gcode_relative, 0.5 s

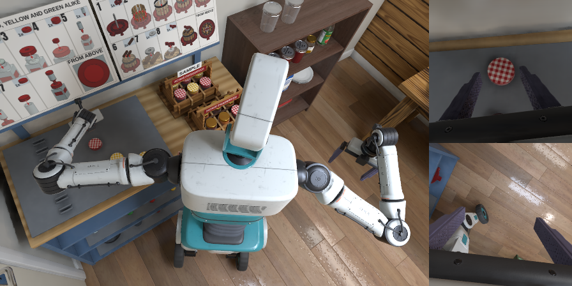R 190 -484 1007, 0 0 -100, -50 -86 0, 128. L 388 641 877, 42 34 -84, 63 -77 0, 70. Base. Camera -311 116 2054, 48 -5 -88, 4 -100 8

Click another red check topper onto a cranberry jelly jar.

T2 G91 G1 X7.4 Y5.0 Z-13.6 A0.1 B-0.6 C1.0 S70.5
